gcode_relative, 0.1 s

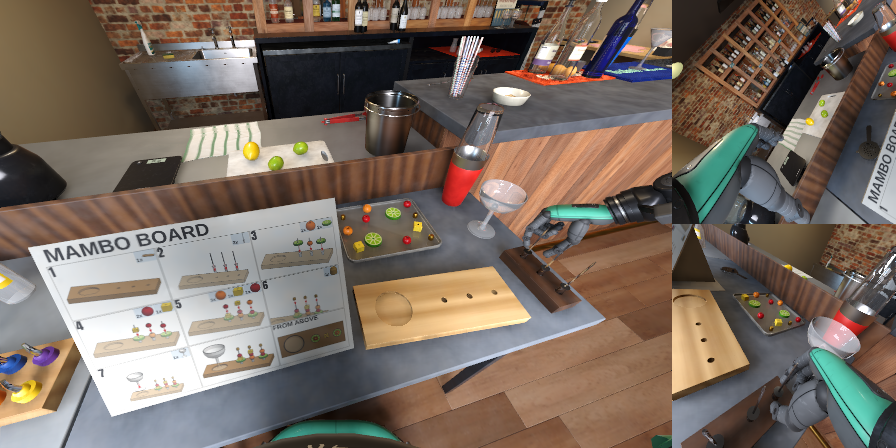R 471 -477 75, -19 25 -95, 71 70 4, 16, tips 15 25 124, 15 68 125, 6 43 75, -9 40 66, -22 39 60. L 321 422 454, 35 10 -93, -91 28 -31, 96, tips 15 12 123, 21 -106 124, 4 -106 125, -13 -107 122, -28 -104 102. Base. Head 0 42. Camera 104 0 512, 71 0 -70, 0 -100 0

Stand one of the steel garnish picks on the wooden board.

T1 G91 G1 X-0.5 Y0.1 Z-6.1 A0.0 B0.0 C0.0 S15.5
